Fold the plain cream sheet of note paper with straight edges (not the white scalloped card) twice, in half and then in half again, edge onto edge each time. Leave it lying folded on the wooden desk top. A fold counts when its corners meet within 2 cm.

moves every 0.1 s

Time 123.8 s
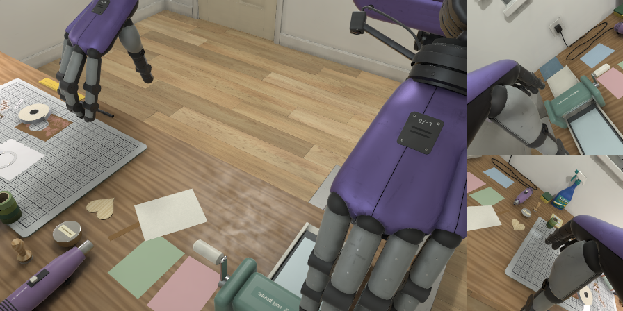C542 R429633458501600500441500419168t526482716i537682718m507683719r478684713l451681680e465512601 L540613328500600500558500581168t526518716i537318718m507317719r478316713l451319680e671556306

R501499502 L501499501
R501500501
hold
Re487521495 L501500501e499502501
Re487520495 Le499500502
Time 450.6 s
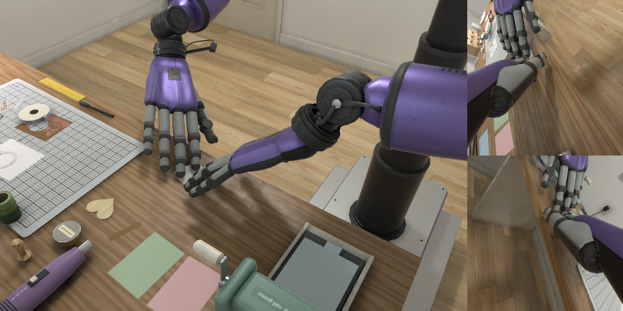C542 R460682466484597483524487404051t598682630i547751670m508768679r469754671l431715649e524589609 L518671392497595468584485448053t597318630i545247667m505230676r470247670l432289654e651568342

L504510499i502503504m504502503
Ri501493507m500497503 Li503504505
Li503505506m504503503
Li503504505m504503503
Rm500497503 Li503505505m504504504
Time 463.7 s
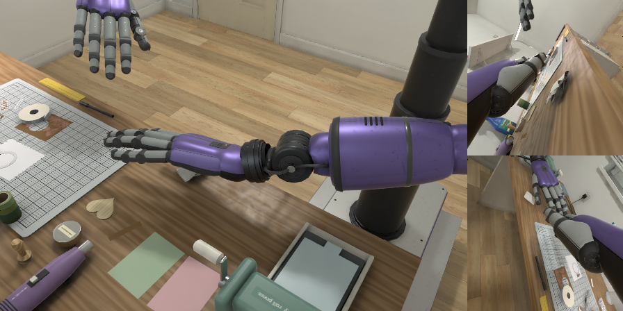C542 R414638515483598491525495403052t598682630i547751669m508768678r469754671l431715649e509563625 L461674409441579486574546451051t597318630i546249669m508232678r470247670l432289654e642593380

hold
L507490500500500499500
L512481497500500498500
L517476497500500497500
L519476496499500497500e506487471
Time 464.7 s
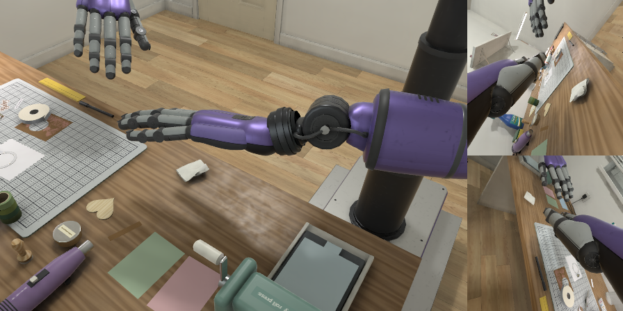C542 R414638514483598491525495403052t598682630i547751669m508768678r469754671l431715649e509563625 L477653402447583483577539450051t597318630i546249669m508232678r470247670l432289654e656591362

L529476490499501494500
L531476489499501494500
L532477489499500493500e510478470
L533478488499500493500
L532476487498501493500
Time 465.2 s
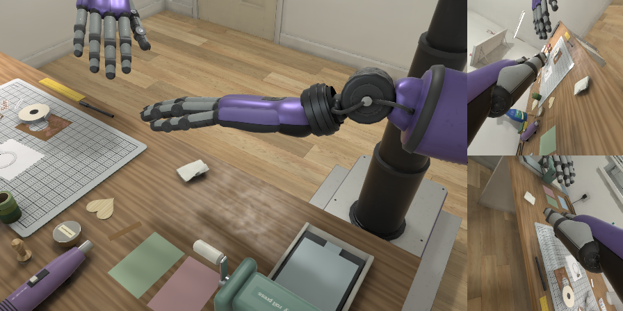C542 R414638515483598491525495403052t598682630i547751669m508768678r469754671l431715649e509563625 L494640395453586481580532449051t597318630i546249669m508232678r470247670l432289654e667585348

L534476485498501492500
L536477485499500492500
L538479485499500492500
L538480485499500492500
L538482484498500492500
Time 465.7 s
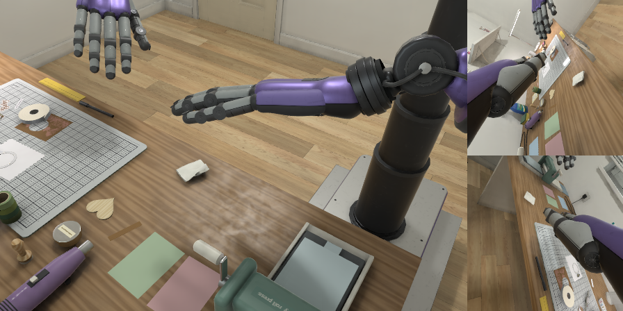C542 R414638515483598491525495403052t598682630i547751669m508768678r469754671l431715649e509563625 L513628387461590478582523448051t597318630i546249669m508232678r470247670l432289654e678575334

L538483483498500492500
L538485483499500492500
L538486483499500492500
L537487483498499491500
L535488483498499492500
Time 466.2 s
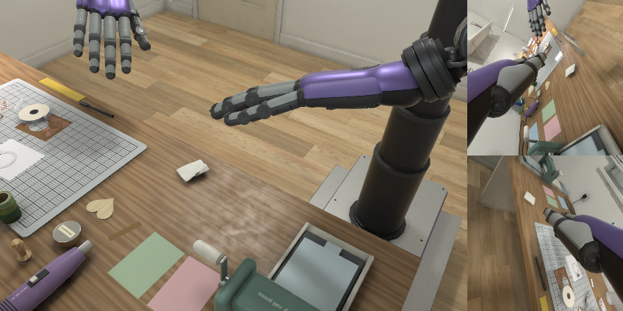C542 R414638514483598491525495403052t598682630i547751669m508768678r469754671l431715649e509563625 L534620377469592475584514447051t597318630i546249669m508232678r470247670l432289654e691565324

L533490484499499492500
L532492484499500493500e512475485
L530492484498500493500
L530494485498499493500
L529495487499499494500
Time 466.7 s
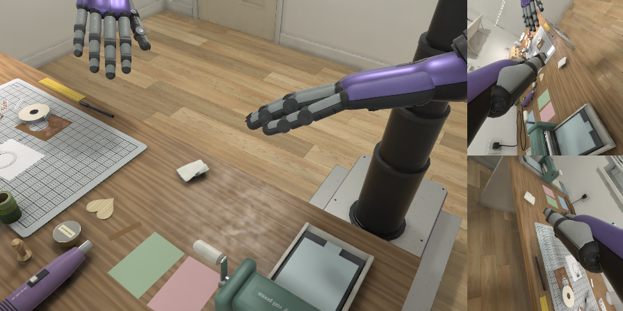C542 R414638514483598491525495403052t598682630i547751669m508768678r469754671l431715649e509563625 L551616368477593473585505447051t597318630i546249669m508232678r470247670l432289654e703555318

L525497489499499495500
L515498493
hold
L501500501500500497500
hold
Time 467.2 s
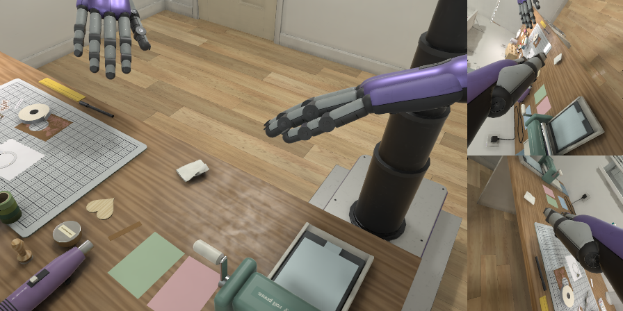C542 R414638515483598491525495403052t598682630i547751669m508768678r469754671l431715649e509563625 L558615365481594472585502447051t597318630i546249669m508232678r470247670l432289654e708552316

hold
L501499501
hold
hold
L501500500
hold
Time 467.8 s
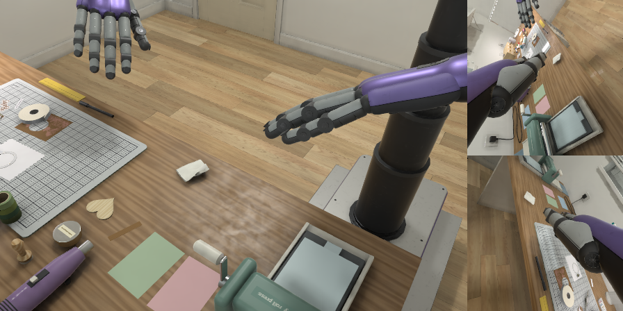C542 R414638515483598491525495403052t598682630i547751669m508768678r469754671l431715649e509563625 L557615365482594472585501447051t597318630i546249669m508232678r470247670l432289654e707551316

hold
hold
Lt506503501i500503503m500501501
Lt531530519i498510512m500512512r500504504l500500499
Lt538579551i494534532m500530525r503518518l502502502
Lt501628576i491558542m499561535r506539531l508511511
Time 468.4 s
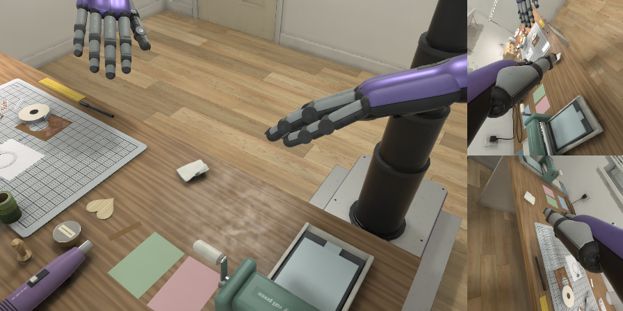C542 R414638515483598491525495403052t598682630i547751669m508768678r469754671l431715649e509563625 L558615365482594472585501447070t627350651i544262684m508246691r470253677l433293658e707551316

L500500501t427652570i493548532m499558527r507548531l513514514
Lt404618537m500544513r505546522l514517514
Lt423565507i499513505m500525504l509510508
Lt467528495r501516505l504507505
Lt486511497l503505504
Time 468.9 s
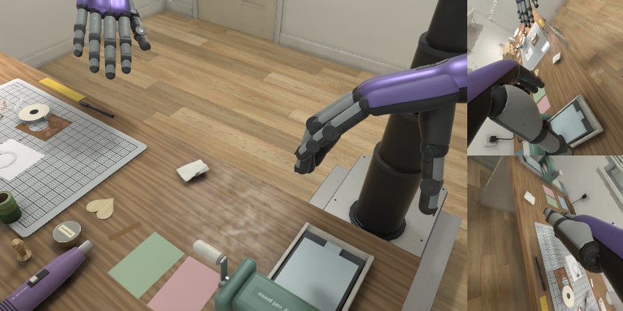C542 R414638515483598491525495403052t598682630i547751669m508768678r469754671l431715649e509563625 L557615364482594472585500447168t532513718i537316717m507315719r478313712l448313676e707551316

Ll503506504
hold
hold
hold
Rt507496502i499496505m500499501
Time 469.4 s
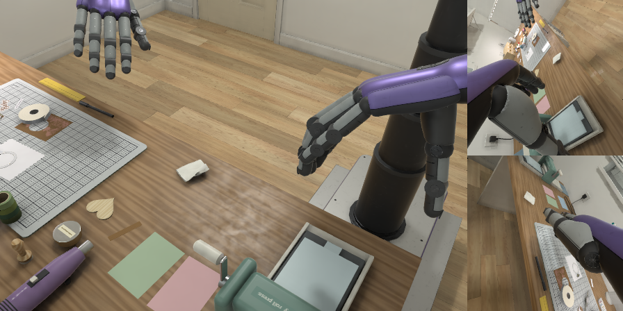C542 R414638515483598491525495403052t598682630i547751669m508768679r469754671l431715649e509563625 L557615364482594472585501447168t527519716i537317718m507316719r478316713l451320680e707551316

Rt533464522i497486515m500486513r501495505l500499501
Rt535414554i493462534m500467527r503481519l503493508
Rt494368577i492449538m499438534r507453534l509486516
Rt417348566i494449531m499435526r507451530l516473526
Rt397384532i497469515m500455512r505456520l516474522
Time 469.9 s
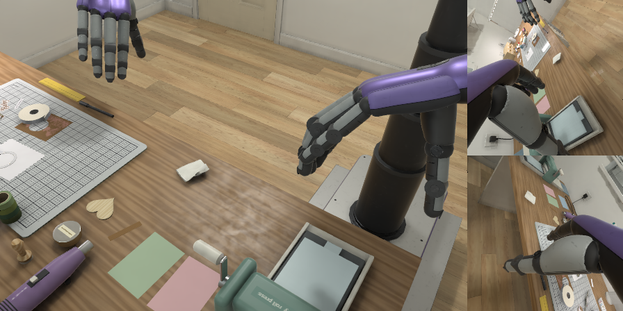C542 R414638515482598491525496403146t578521720i538690715m507696718r477703706l444694671e509562625 L557615364482594472585501447168t527519716i537317718m507316719r478316713l451320680e707551316

Rt427440505i499485506m500479503r502475509
Rt473477495l504492506
Rt492493497m500497500l502498502
Rl502498502
Rl501500500
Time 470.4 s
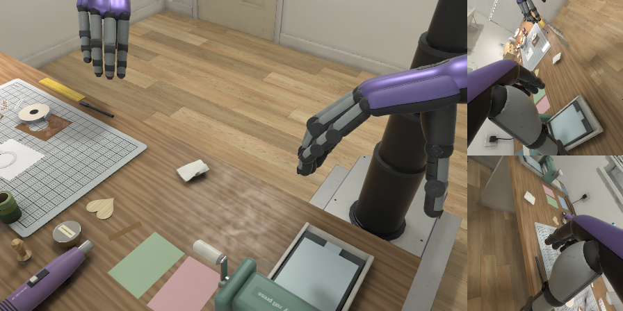C542 R414638515483598491525495403168t527482716i537681719m507684719r478684713l451680680e509563625 L557615364482594472585501447168t527519716i537317718m507316719r478316713l451320680e707551316

Rt499499500
hold
hold
hold
hold
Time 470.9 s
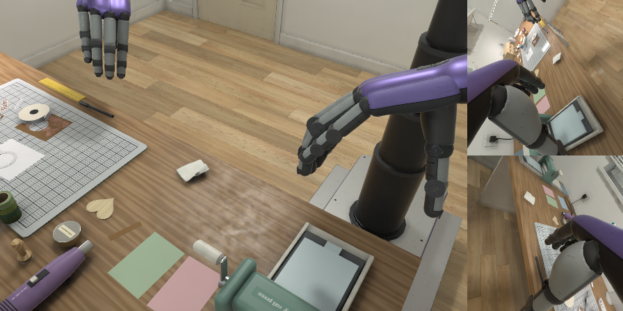C542 R414638515483598491525495403168t527481716i537681719m507684719r478684713l452678682e509563625 L557615364482594472585501447168t527519716i537317718m507316719r478316713l451320680e707551316

hold
hold
hold
hold
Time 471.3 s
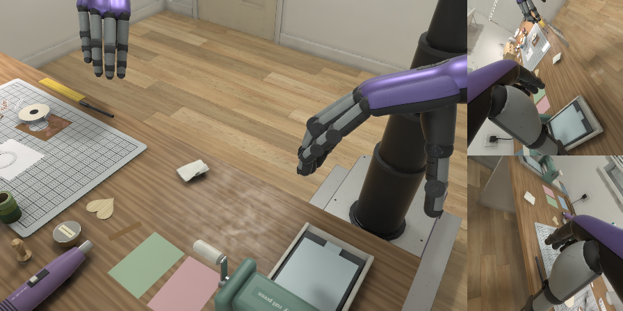C542 R414638515483598491525495403168t527481716i537681719m507684719r478684713l452678682e509563625 L557615364482594472585501447168t527519716i537317718m507316719r478316713l451320680e707551316

hold
hold
hold
hold
hold
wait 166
done
